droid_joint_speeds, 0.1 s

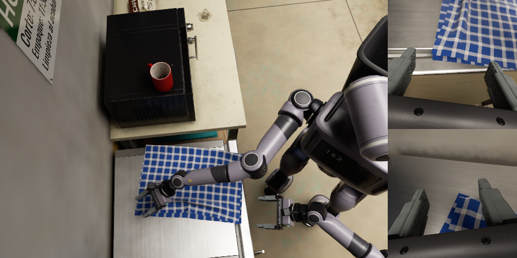R joints 87 -5 110 54 138 26 -68, 710 -510 941, 80 -34 -50, -39 -92 0, 68. L joints 66 14 -82 108 -147 52 43, 430 -128 959, 45 -71 -54, -84 -54 0, 94. Torso joints 374. Camera 716 -136 2242, -28 -30 -91, -64 76 -6

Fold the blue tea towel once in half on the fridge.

[0.35, -0.40, -0.10, 0.79, -0.01, 0.36, -0.05, 0.01, -0.02, 0.01, -0.01, -0.01, -0.02, -0.02, 0.00, 0.00, 0.011]
